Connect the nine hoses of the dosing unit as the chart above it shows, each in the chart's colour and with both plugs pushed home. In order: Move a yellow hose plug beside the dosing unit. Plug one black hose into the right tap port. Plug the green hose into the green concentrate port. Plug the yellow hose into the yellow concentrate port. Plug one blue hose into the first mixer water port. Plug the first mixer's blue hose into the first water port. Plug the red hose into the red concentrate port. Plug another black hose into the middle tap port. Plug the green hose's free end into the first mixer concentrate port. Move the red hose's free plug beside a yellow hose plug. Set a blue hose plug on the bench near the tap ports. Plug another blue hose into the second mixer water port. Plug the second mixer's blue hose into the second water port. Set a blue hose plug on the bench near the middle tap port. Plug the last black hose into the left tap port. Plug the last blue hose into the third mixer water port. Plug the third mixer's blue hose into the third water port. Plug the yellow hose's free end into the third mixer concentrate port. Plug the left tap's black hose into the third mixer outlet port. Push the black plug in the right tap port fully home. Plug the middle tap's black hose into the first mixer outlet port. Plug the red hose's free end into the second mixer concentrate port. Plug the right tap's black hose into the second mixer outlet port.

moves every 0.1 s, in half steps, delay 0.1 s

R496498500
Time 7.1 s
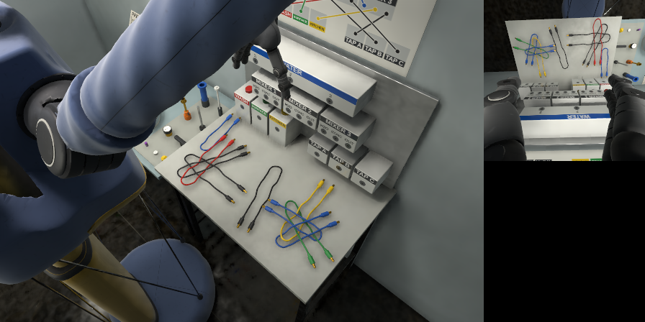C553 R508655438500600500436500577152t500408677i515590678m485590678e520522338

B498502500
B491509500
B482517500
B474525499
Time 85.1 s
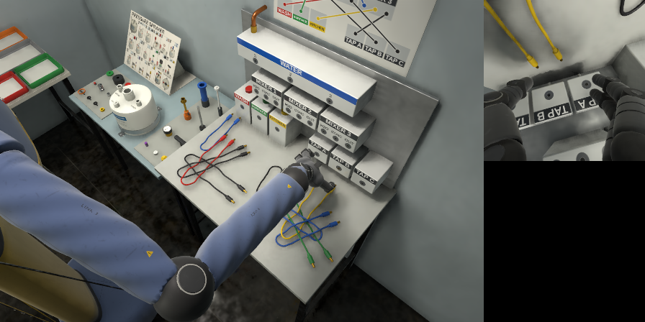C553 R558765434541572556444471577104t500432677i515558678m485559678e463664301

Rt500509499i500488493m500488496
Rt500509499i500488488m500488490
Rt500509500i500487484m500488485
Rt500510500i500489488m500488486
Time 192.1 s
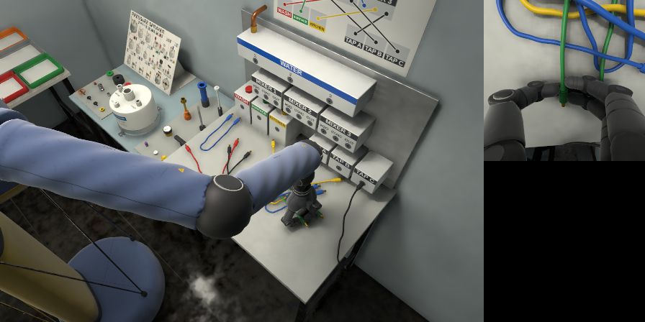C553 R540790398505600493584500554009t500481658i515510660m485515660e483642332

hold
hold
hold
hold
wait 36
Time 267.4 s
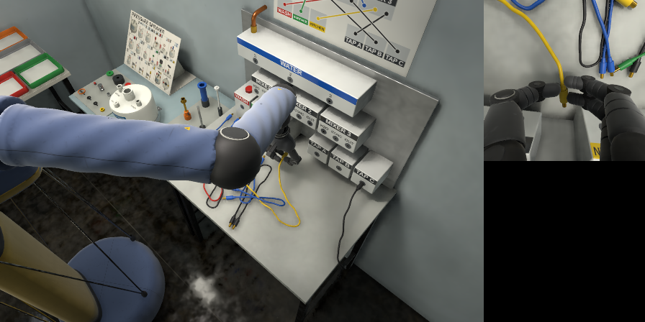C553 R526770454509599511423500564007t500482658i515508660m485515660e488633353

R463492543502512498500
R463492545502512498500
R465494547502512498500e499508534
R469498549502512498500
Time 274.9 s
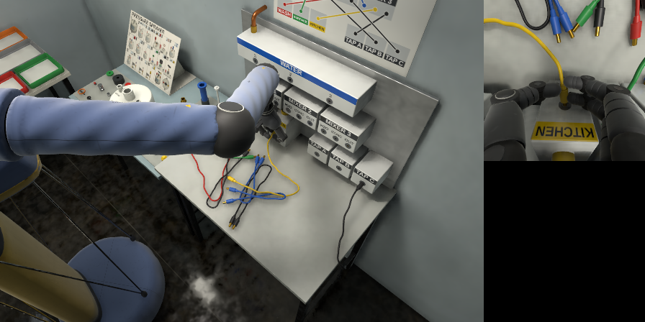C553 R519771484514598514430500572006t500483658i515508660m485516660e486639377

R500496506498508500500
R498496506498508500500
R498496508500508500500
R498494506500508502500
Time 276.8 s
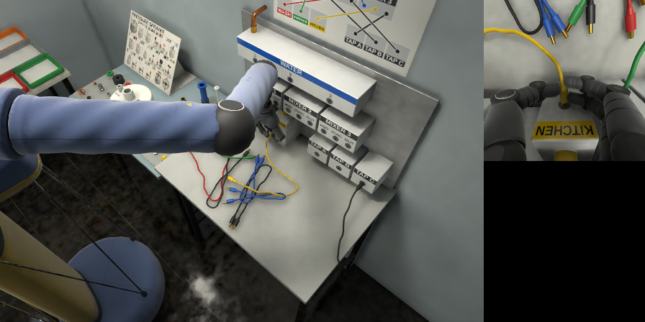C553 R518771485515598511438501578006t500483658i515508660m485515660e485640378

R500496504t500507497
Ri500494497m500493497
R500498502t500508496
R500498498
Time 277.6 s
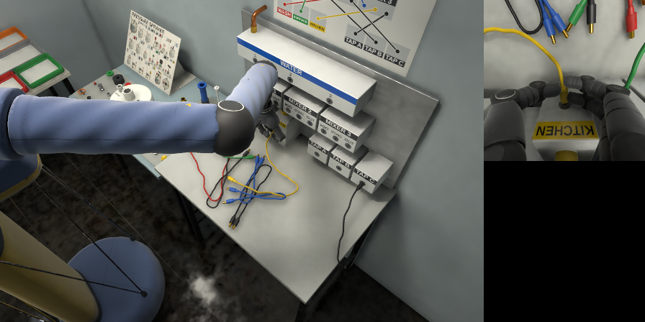C553 R518771485515598511438500578006t500483658i515507661m485515660e485640378

R502500498
R500498502
hold
R500498504
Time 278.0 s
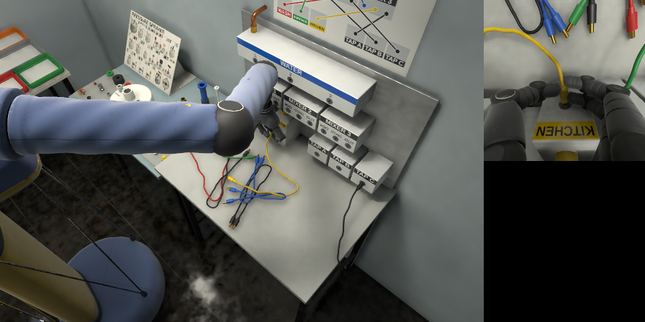C553 R518771485515598511437500578006t500483658i515507661m485516660e485640378

R502498504
hold
R502496504
hold
hold
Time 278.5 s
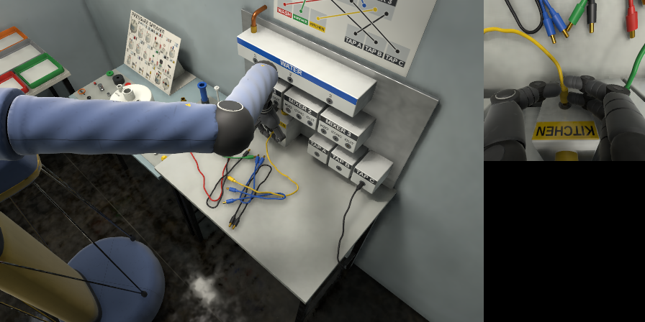C553 R519771485515598511438500578006t500483658i515507661m485516660e485640379

R500496502
hold
R502496504502500498500
R502496506
hold
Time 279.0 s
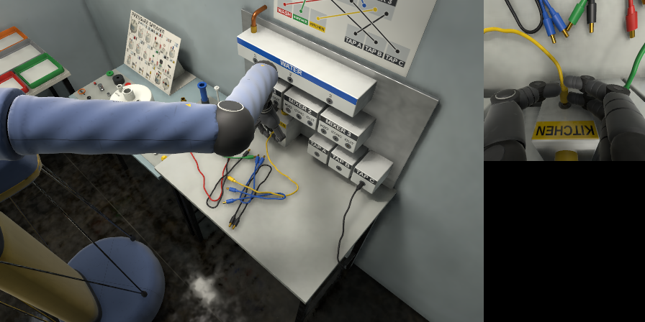C553 R519771485516598512437500578006t500483658i515508661m485516660e485640378

R502496508
R502496506500498498500
hold
hold
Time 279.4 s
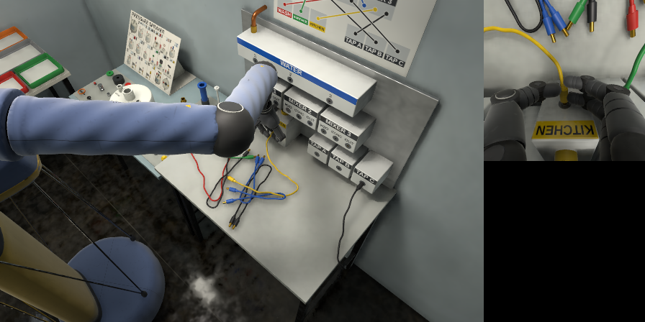C553 R519771485516598512437501578006t500483658i515508661m485516661e485640378

R500496504
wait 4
R500496504
hold
hold
R498496502
R498496500
hold
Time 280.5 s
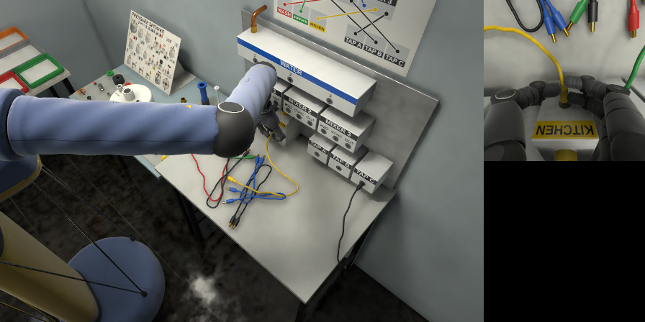C553 R519771485517598513437501578006t500483658i515508661m485516661e485640377

R496498500
R494498500
hold
R496498502t500506497i500495497m500494497
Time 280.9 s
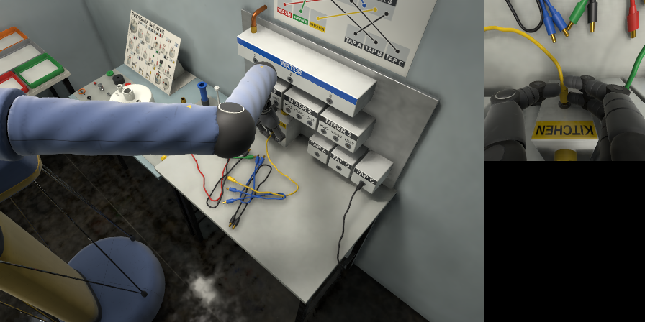C553 R518771485517598513437501578006t500483658i515508661m485515661e486640377

R498498504
R500498504
R500498506t500505498
Rt500506497
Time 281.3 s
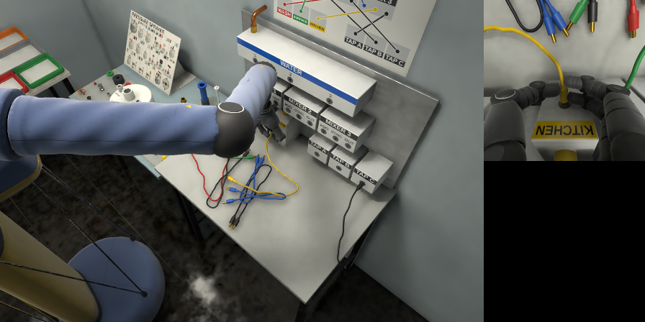C553 R519771485517598512437501578006t500483658i515508661m485515660e485640377

R500496504
R498494500t500507497i500494497m500493497
R498494502
R498496500
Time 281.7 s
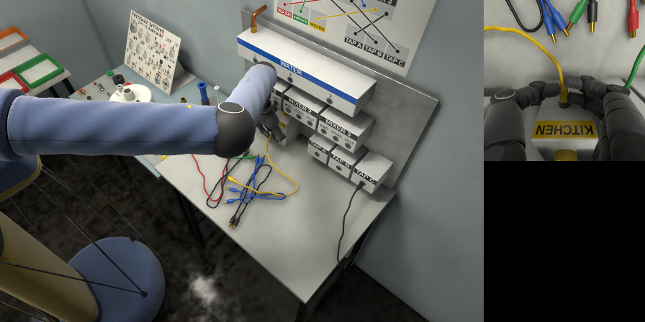C553 R519771485517598513437501578006t500483658i515507661m485515661e485640377

R498494498t500508496i500494496
R500494498
R498496496t500507497
R498500496t500506497i500495497m500494497
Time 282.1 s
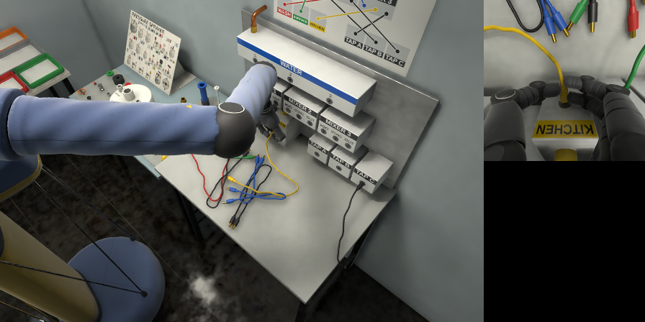C553 R519771485516598513437501577006t500483658i515507660m485515661e486640377

R500500498t500507497m500493497
R502498500t500508496i500494496m500492496
R502498502
R504498502
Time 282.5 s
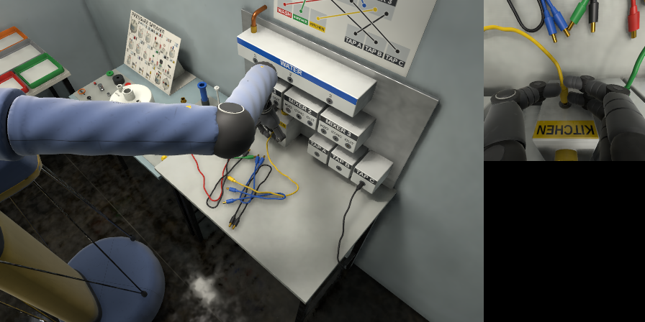C553 R519771484516598513437501577005t500484658i515507660m485516661e486640377

R502498504
R502496504
R502496504
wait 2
R500496504
R500500502
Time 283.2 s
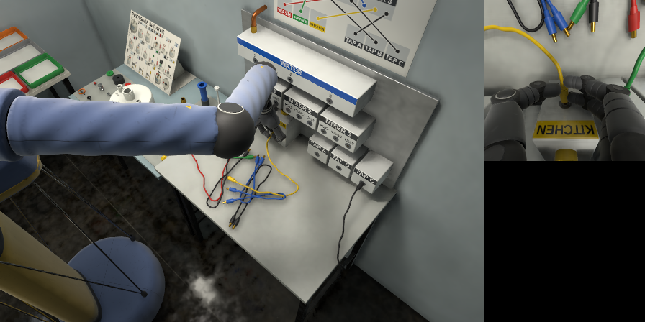C553 R519771485517598513437501577005t500484658i515507660m485516661e485640377

R500500500
R498500500
R494502500
R496500500
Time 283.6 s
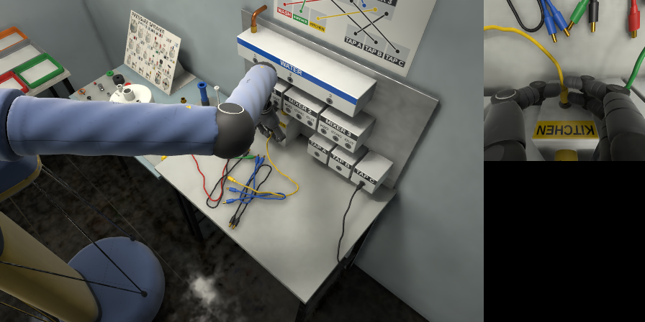C553 R519771485517598513437501577005t500484658i515507660m485516661e485641377

R498498502
R498496504
R500496504
R500498504
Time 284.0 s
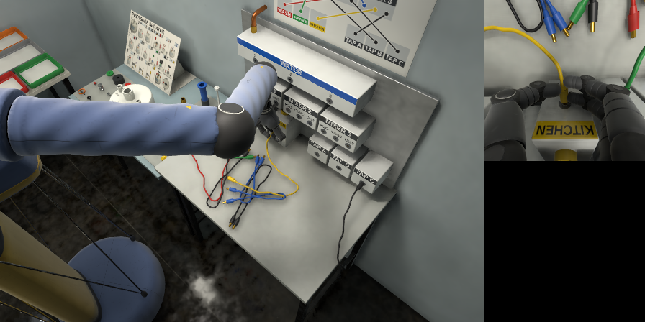C553 R519771485517598513437501577005t500484658i515507660m485516661e485641377

hold
R494500504
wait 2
R494498502
hold
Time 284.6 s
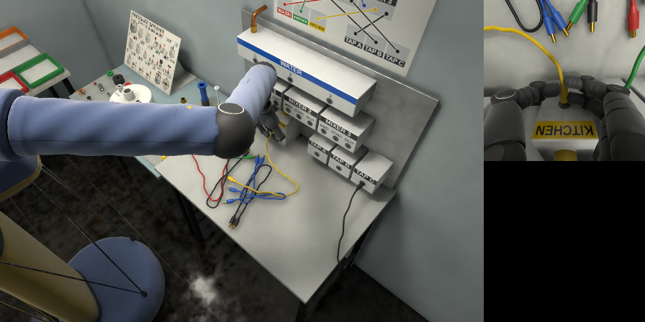C553 R519771485517598513437501578005t500483658i515507660m485515660e485641377

R496496504
R498496504
hold
R500496506
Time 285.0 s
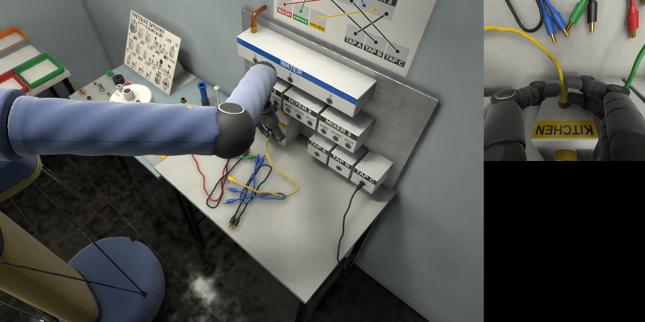C553 R518771485517598512437501578005t500483658i515507660m485515661e485641377

R498496506
R494494504
hold
R496494502
R496494500
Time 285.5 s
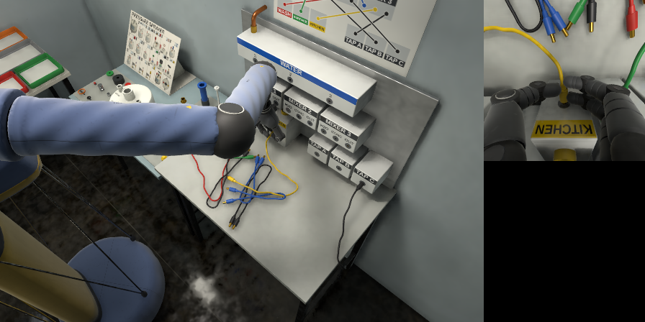C553 R518771485517598512437501578005t500483658i515507660m485515661e485641377

R498494500
R498494502
R498494504t500507497i500494497
R500494504t500508496
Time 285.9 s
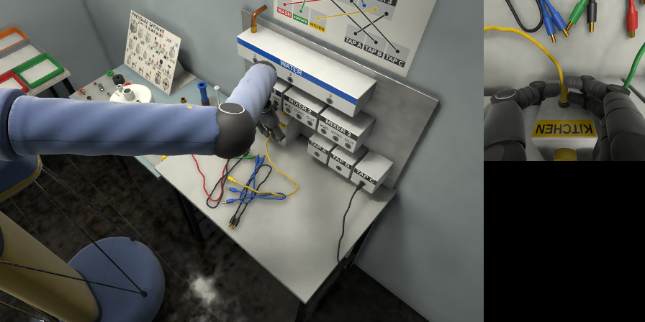C553 R518771485516598512437501578005t500483658i515507660m485515661e485640377

hold
Ri500493496
R500494504
R500494506
hold
R502496506
hold
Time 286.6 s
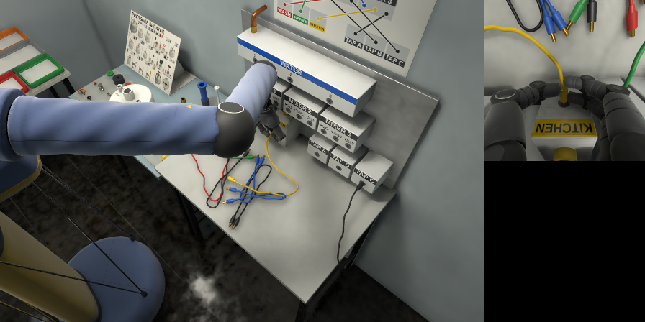C553 R519770485516598512437501577005t500483659i515507660m485515661e485640378

R500496506500502500500
R502496506
hold
R504494508500500500500
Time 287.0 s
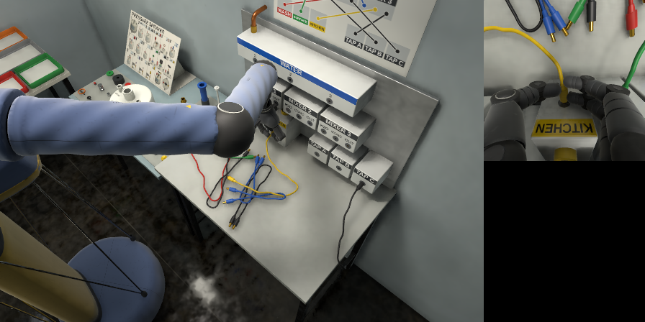C553 R519771485516598512437501578005t500483658i515507660m485515661e485641378

hold
R502496506
R500496504500500500500
hold
hold
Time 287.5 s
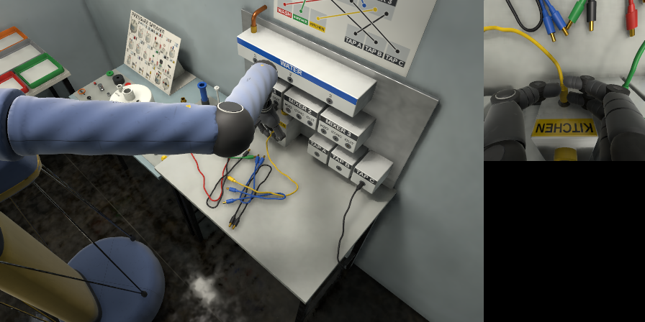C553 R519770485516598512437501578005t500483658i515507660m485515661e485641378

hold
R498496502
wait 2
R496498500
R494498502
R494496502
R494494500t500507497i500494497
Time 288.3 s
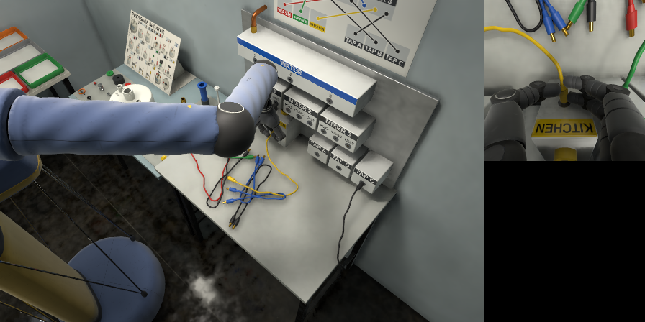C553 R519770485516598512437501578005t500483658i515507660m485515661e485641378

R496494498t500508496
R498494500
R500494502t500507497
R502496506i500495497m500494497
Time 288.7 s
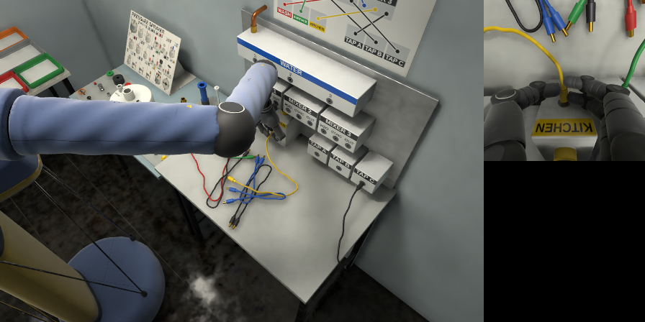C553 R519770485516598512437501578005t500483659i515507660m485515661e485640378

R502496506
Ri500494497m500493497
R502494502t500508496m500492496
R500496500i500493496
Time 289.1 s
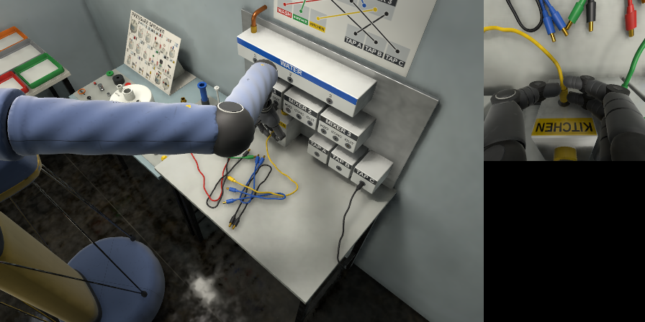C553 R519770485516598512437501578005t500483659i515507660m485515661e485641378

R502498500
R500496498
R500498496
R500500498
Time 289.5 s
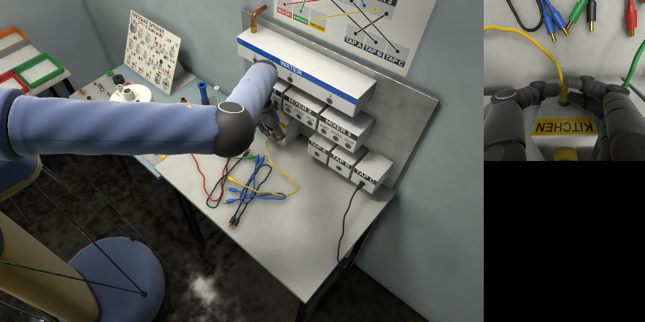C553 R519770485516598512437501578005t500483659i515507660m485515661e485641378

R500502496
R498500498
R498498500
hold
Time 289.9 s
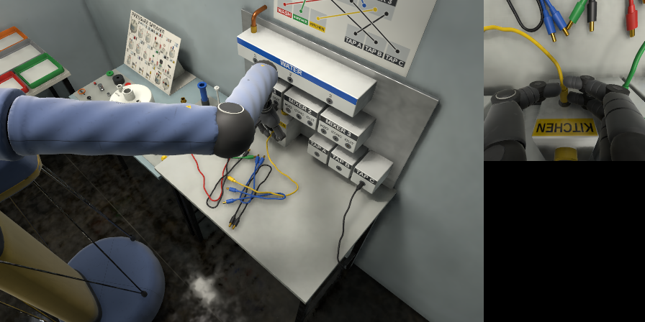C553 R519770485516598512437501578005t500484659i515507660m485516661e485641377

R500498502
R500496504
R502496504
R502498504
R498502502
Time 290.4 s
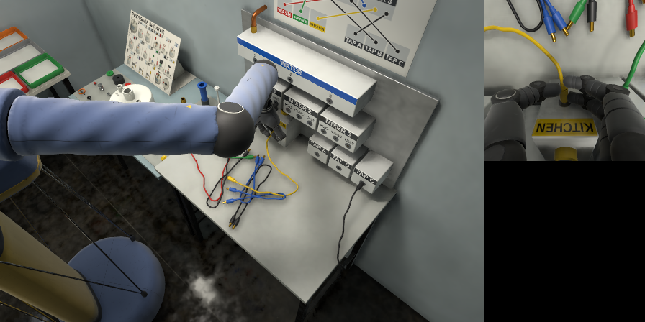C553 R519770485516598512437501578005t500484659i515507660m485516661e485641378

R496502502
hold
R494500502
R496500500
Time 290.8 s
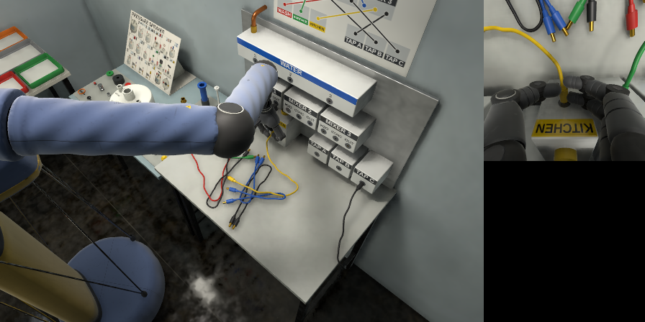C553 R519771485516598512437501578005t500483659i515507660m485515661e485641378

hold
R500498502
hold
R500496504
R500498504
R498498504
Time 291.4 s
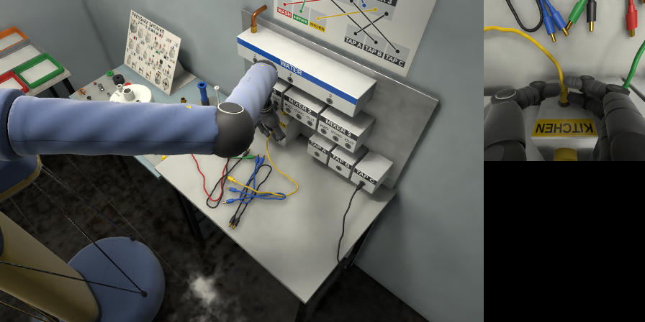C553 R519771485516598512437501578005t500483659i515507660m485515661e485641378

R494496504
hold
R494496502
R494494502
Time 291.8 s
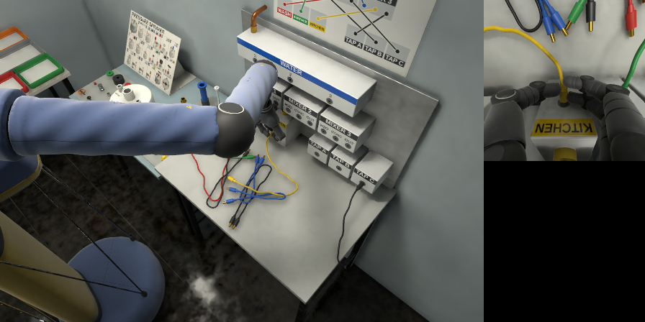C553 R519770485516598512437501578005t500483659i515507660m485515661e485641378

R496496504
R498496504
hold
hold
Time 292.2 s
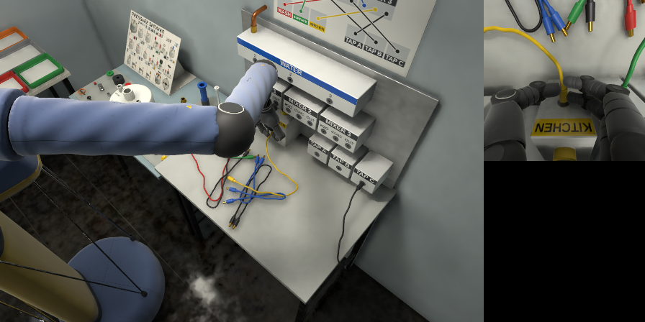C553 R518770485516598512437501578005t500483659i515507660m485515661e485641378

R500498506
hold
R502498508
hold
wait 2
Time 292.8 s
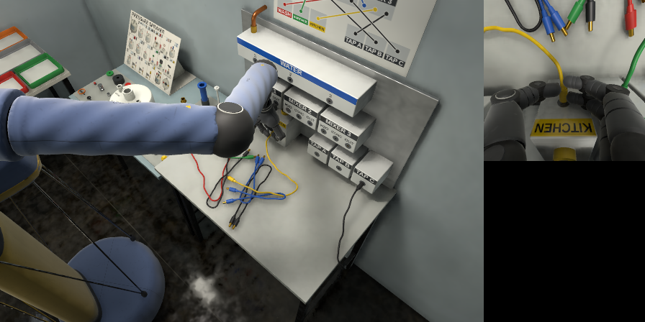C553 R519770485516598512437501578005t500483659i515507660m485515661e485641378

R504498508
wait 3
R502498506
hold
R504498508
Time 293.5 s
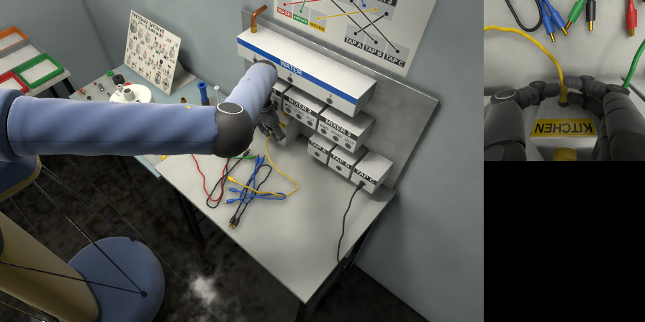C553 R519771485516598512437501578005t500483658i515507660m485515661e485641378

hold
R502498508
hold
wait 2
R498498502t500507497i500495497m500494497
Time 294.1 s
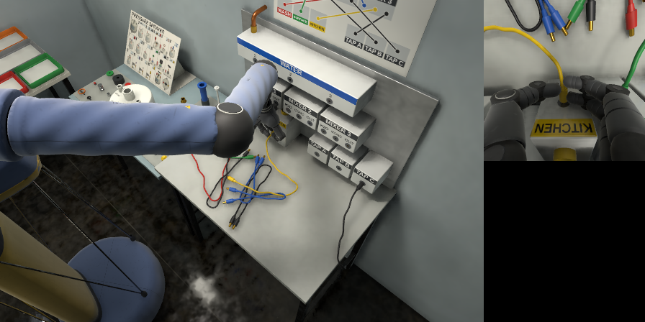C553 R519771485516598512437501578005t500483658i515507660m485515661e485641378

R498498504t500503498i500502498m500498498
R500498504t500498500i500510500m500503499
Rt500496500i500510499m500505499
Rt500496501i500511501m500505500
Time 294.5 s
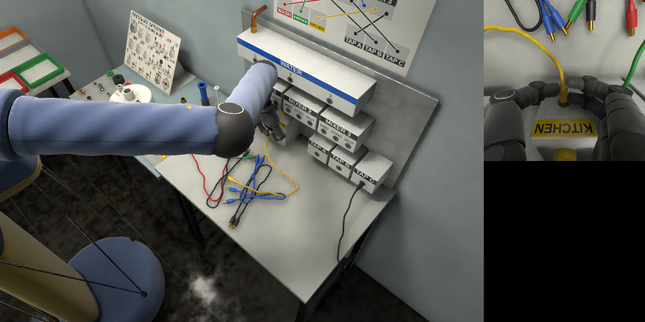C553 R519771486516598512437501578010t500482658i515512660m485516660e485641378

Rt500497501i500506500
hold
Rt500499500
hold
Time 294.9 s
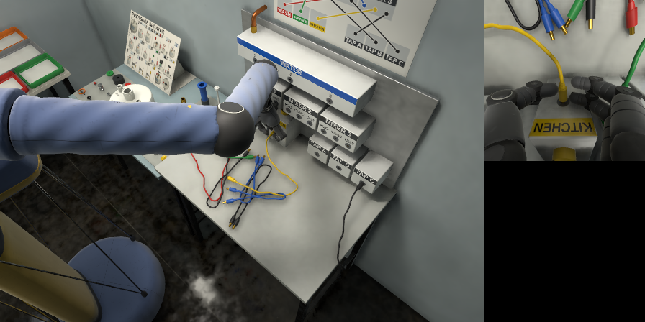C553 R519771486516598512437501578019t500478659i515520660m485520660e485641379

hold
hold
Rt500501500
hold
hold
Rt500501500
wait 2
R496498500500498500500t500501500
R496498498500494500500
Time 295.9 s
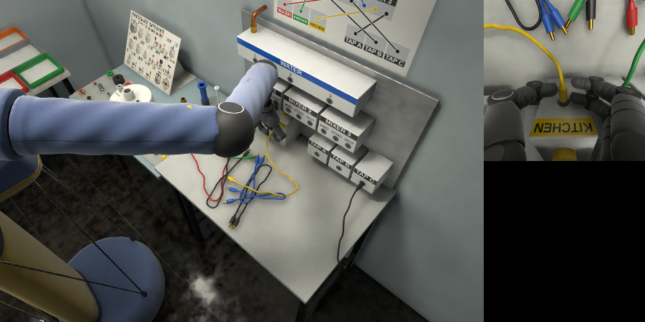C553 R519771486516598512437501578019t500478659i515520660m485520660e485641378

R498496496500492500500
R498496498500492502500
R496496498500494502500
R496498498500494500500
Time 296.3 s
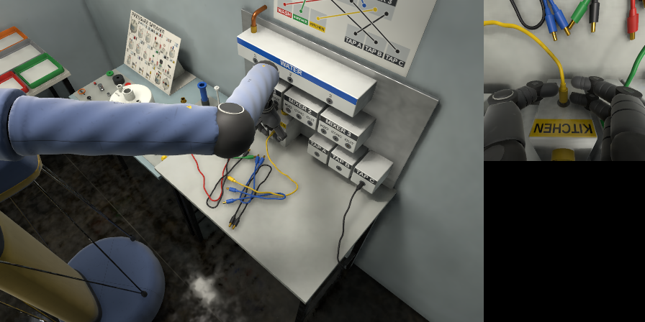C553 R519771485514598513433500574018t500479659i515520660m485520660e485641378

hold
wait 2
R498496500
Rt500505500i500495500m500495500
hold
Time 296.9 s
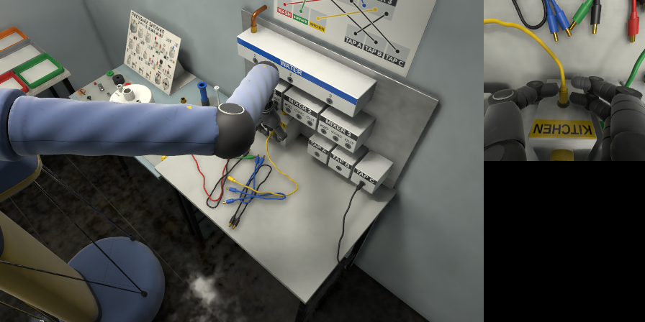C553 R519771485514598513432500573018t500479659i515520660m485520660e485641377

Rt500499500m500495500
Ri500495500m500499500
Ri500495500
Ri500495500
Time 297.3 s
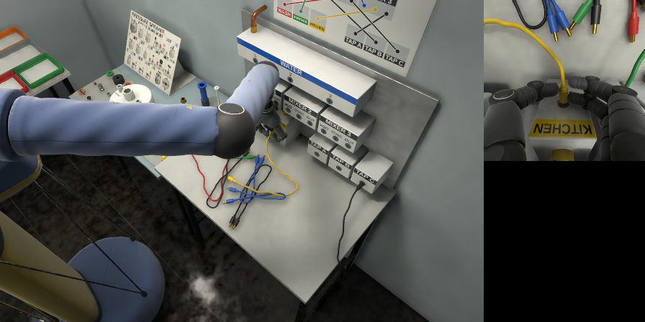C553 R519771485514598513432500573013t500479659i515514660m485516660e485641377

Ri500495500
Ri500495500
Rt500504499i500500499m500498499
Rt500506497i500499498m500496498
